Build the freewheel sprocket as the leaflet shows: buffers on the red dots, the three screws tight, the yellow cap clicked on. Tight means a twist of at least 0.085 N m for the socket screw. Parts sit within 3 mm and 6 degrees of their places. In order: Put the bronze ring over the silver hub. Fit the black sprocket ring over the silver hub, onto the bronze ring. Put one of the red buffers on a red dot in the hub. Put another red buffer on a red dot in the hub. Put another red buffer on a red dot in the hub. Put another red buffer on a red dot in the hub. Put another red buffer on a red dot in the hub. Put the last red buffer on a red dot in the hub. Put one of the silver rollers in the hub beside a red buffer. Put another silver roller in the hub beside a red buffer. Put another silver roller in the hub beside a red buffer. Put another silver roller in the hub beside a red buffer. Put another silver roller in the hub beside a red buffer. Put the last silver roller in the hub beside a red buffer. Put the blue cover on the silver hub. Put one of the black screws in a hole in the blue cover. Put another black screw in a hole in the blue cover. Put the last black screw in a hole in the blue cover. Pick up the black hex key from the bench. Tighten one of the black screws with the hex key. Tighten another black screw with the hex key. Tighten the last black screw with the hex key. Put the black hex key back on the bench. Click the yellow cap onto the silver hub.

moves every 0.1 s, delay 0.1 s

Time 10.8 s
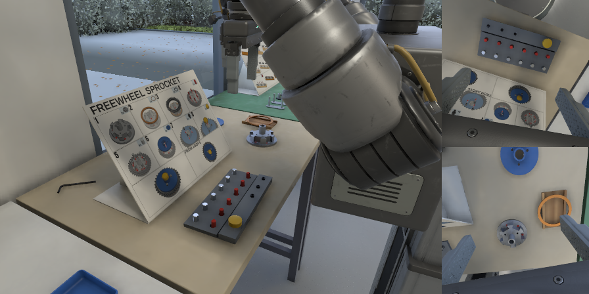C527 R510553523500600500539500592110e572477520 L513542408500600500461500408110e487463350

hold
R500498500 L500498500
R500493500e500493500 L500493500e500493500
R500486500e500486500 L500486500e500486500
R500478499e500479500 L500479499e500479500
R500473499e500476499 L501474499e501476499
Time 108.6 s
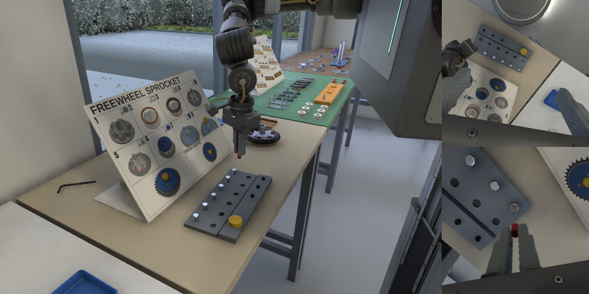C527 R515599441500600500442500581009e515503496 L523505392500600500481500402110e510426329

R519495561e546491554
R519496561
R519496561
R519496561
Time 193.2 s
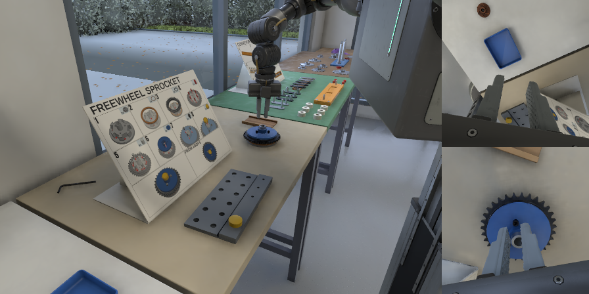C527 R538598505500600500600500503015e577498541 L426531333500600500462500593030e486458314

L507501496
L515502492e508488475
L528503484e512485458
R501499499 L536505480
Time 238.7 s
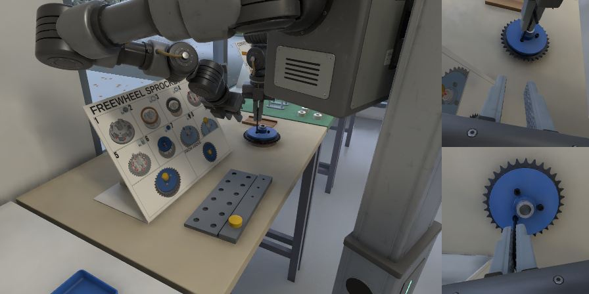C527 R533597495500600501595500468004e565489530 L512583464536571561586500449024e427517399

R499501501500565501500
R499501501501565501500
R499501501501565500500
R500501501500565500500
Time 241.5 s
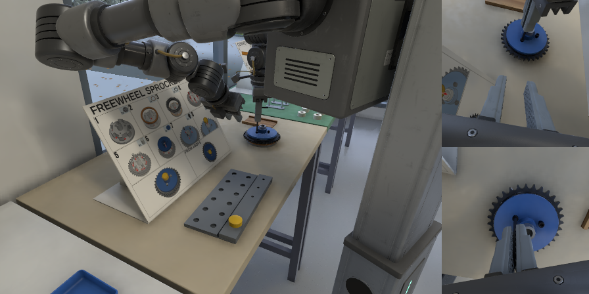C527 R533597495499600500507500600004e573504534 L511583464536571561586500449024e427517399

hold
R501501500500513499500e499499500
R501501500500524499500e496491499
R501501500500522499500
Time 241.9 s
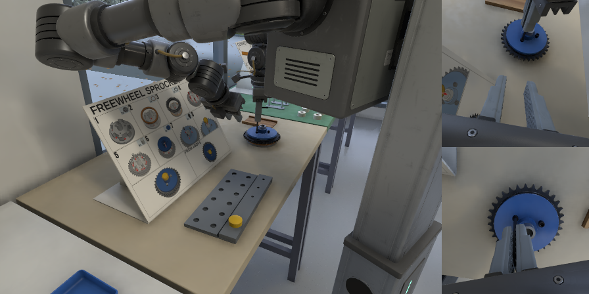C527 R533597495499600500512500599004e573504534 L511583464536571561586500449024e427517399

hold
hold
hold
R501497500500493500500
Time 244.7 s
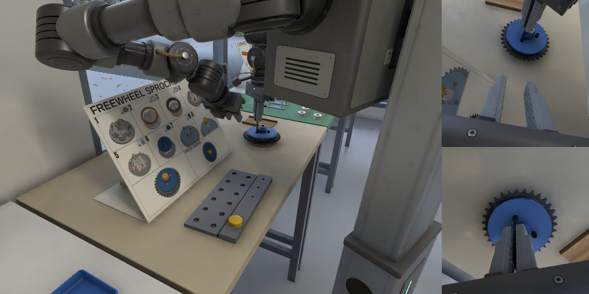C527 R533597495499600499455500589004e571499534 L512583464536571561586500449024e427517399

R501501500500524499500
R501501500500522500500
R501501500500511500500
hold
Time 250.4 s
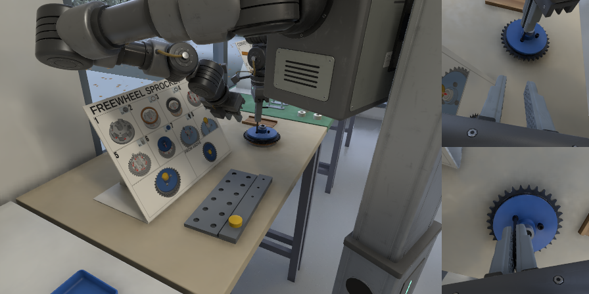C527 R533597495499600500497500600004e571500534 L511583464536571561586500449024e427517399

R501500500500524499500
R500501500500522499500
R500501500500511500500
hold
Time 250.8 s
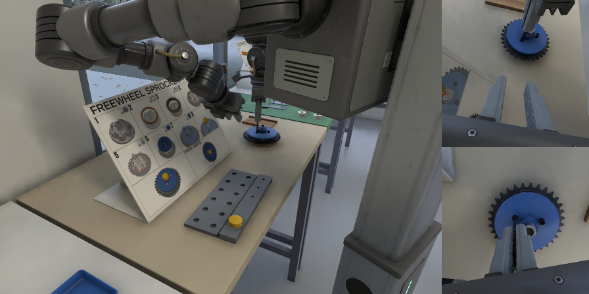C527 R533597495499600500519500598004e571501534 L511583464536571561586500449024e427517399

R501500500500500500500
hold
R501500500500506500500
R500501500500520500500
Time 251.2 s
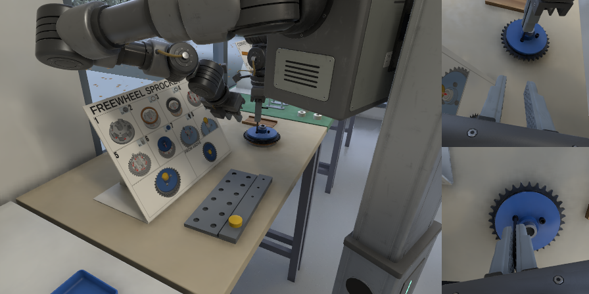C527 R533597495499600500521500598004e572501534 L511583464536571561586500449024e427517399

R500501500500524500500
R500501500500516499500
hold
hold
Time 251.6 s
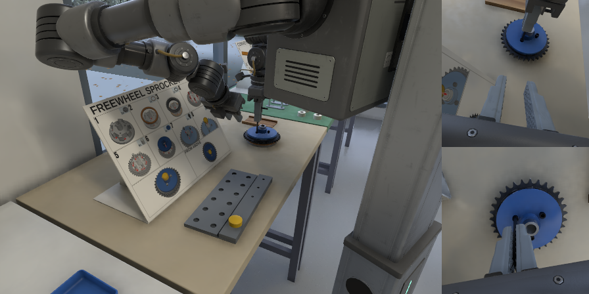C527 R533597495499600500544500590004e572503534 L512583464536571561586500449024e427517399

hold
R501497500500493500500
R501494500500484500500
R500494500500468500500e498489499
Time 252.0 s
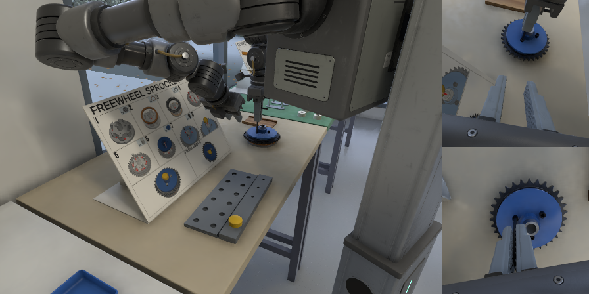C527 R533597495500600500542500591004e572502534 L511583464536571561586500449024e427517399

R500497500500455500500e498491499
R500499500500447500500
R500501500500445500500e499494498
R500500501500445500500
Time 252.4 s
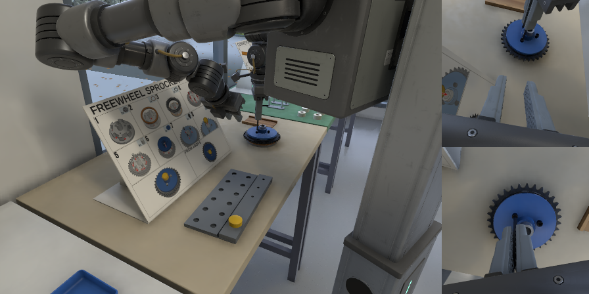C527 R533595495500600500500500600004e571499534 L512583464536571561586500449024e427517399

R500500501500447500500
R500499500500464500500
hold
R500500499500497500500
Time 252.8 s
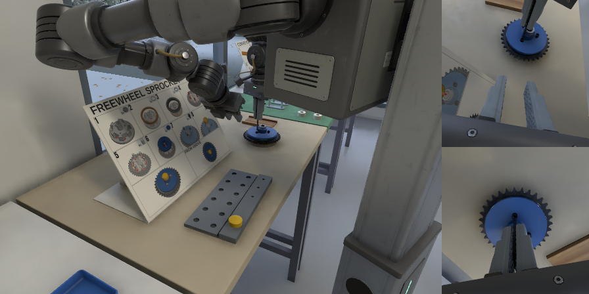C527 R533595495500600500433500574004e571497534 L512583464536571561586500449024e427517399

R500500500
hold
hold
R500502500
R500504500500501500500
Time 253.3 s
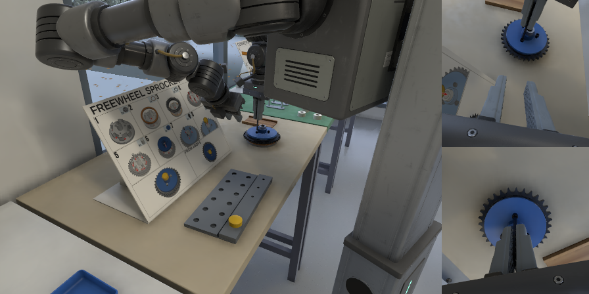C527 R533595495500600500431500572004e571497534 L512583464536571561586500449024e427517399

R500505500500504500500
R500504500500517500500e500503500
R501502499500536500500e501502501
R501501500500539500500
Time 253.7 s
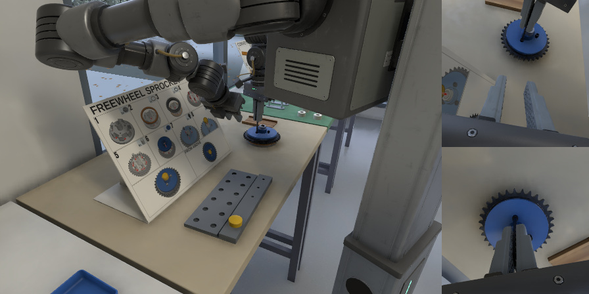C527 R533597495500600499441500581004e570498534 L512583464536571561586500449024e427517399

R501501500500525500500
hold
hold
hold
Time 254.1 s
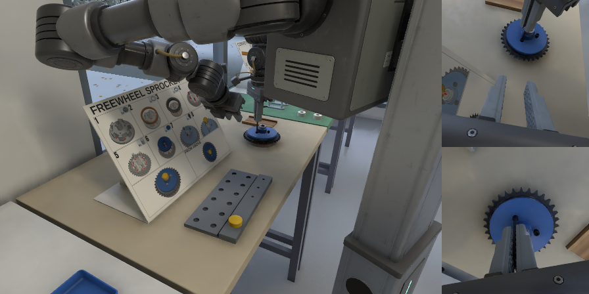C527 R533597495499600499468500595004e571499534 L511583464536571561586500449024e427517399

R501501500500514499500
R501501500500525499500
R501501500500522499500
R501501500500510500500
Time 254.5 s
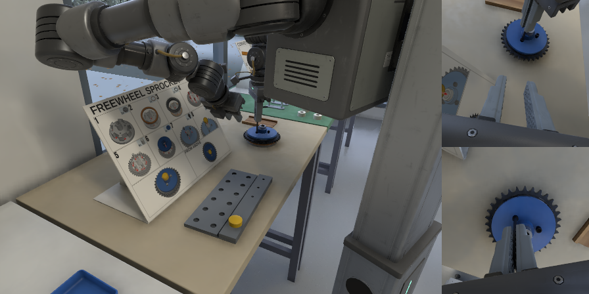C527 R533597495499600500487500599004e571500534 L511583464536571561586500449024e427517399

hold
hold
hold
R501501500500513499500
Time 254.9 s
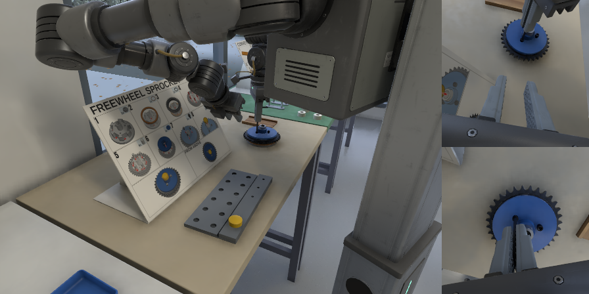C527 R533597495499600500492500600004e571500534 L512583464536571561586500449024e427517399

R501501500500525499500
R501501500500523500500
hold
hold
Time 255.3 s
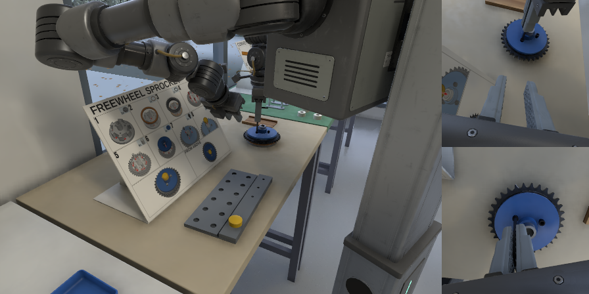C527 R533597495499600500515500599004e571502534 L511583464536571561586500449024e427517399

hold
R500501500500513499500
R500501500500525499500
R501501500500523500500e500501500
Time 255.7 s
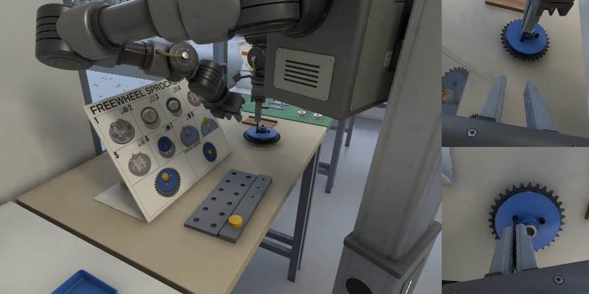C527 R533597495499600500520500598004e572502534 L512583464536571561586500449024e427517399

hold
hold
hold
R500497500500493499500
R500494500500484499500
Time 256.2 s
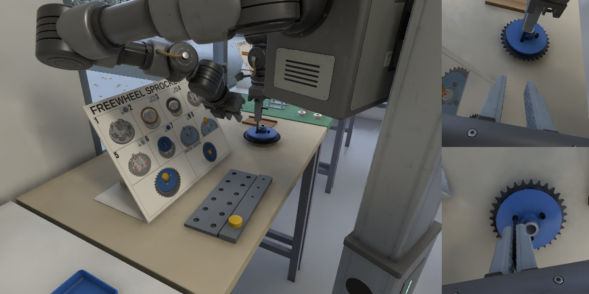C527 R533597495498600500539500592004e572502534 L512583464536571561586500449024e427517399

R500494500500468499500
R501497500500455500500
R501500500500446500500e499493499
R501500501500445500500
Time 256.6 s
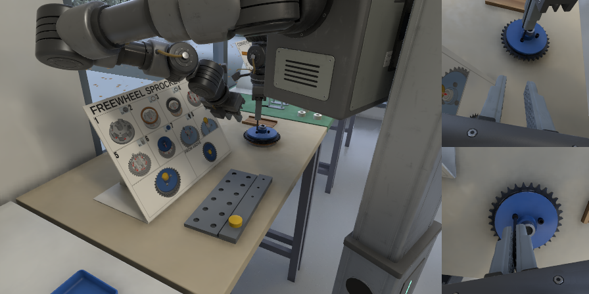C527 R533595495499600500504500600004e571500534 L512583464536571561586500449024e427517399

R500499500500444500500
R500499500500448500500e497491499
R500500500500464500500
hold
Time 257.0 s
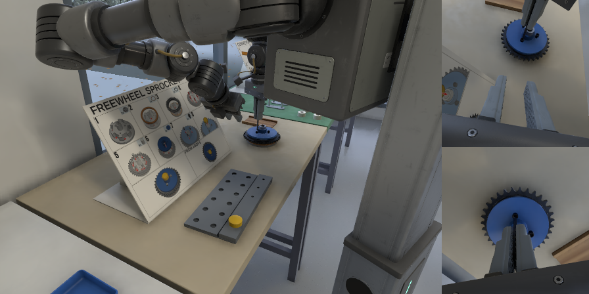C527 R533595495500600500437500578004e571497534 L512583464536571561586500449024e427517399

hold
R499500500500500500500
hold
hold
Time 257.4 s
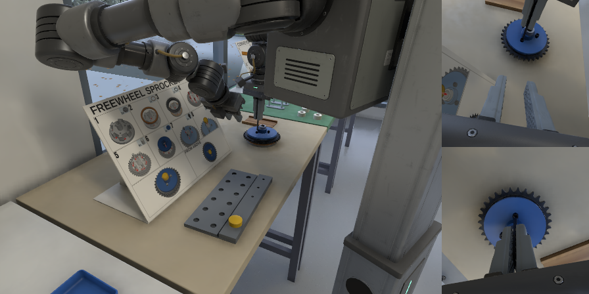C527 R533595495500600500427500568004e570496533 L512583464536571561586500449024e427517399

R500501500
R501503500
R501504500500503500500
R501504500500509500500
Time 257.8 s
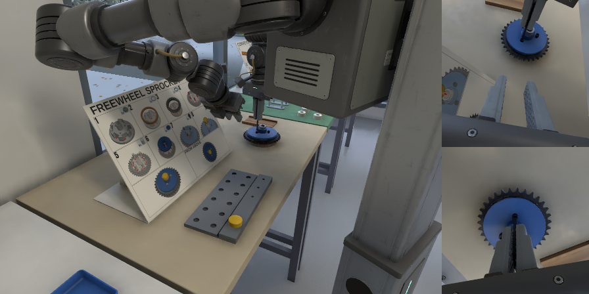C527 R533596495500600500427500568004e570497533 L511583464536571561586500449024e427517399

R500503500500526500500
R500501499500540500500
R500501499500534500500
R500501499499517500500
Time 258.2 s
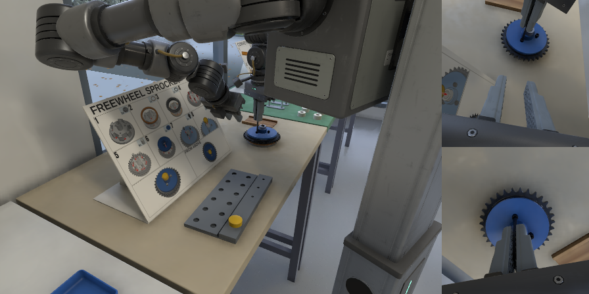C527 R533597495500600500443500582004e571499534 L512583464536571561586500449024e427517399

hold
R501501500500501500500
hold
hold
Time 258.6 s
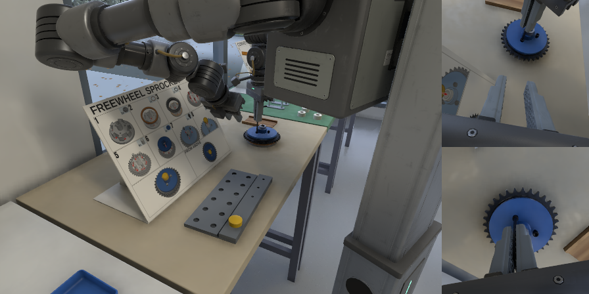C527 R533597495499600499463501593004e571500534 L511583464536571561586500449024e427517399

hold
R501501500500513499500
R501501500500525499500e501501501
R501501500500523500500
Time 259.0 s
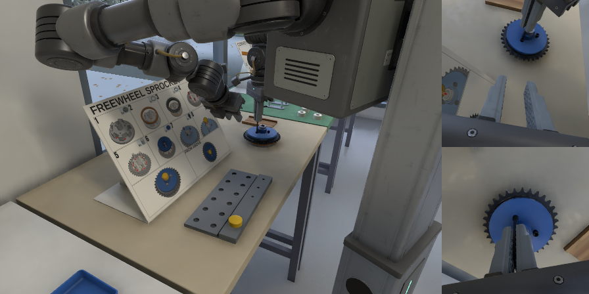C527 R533597495499600500467500594004e571500534 L511583464536571561586500449024e427517399

hold
hold
hold
R501500500500514499500
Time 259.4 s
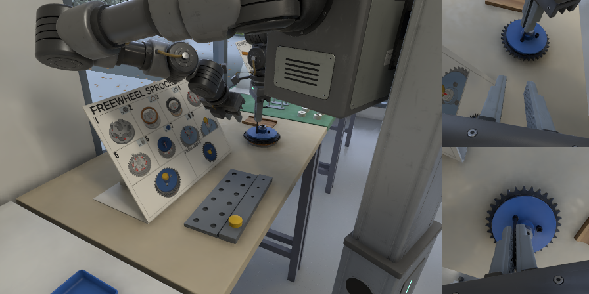C527 R533597495499600500486500599004e571500534 L511583464536571561586500449024e427517399

R501500500500525499500
R501501500500523499500
hold
hold
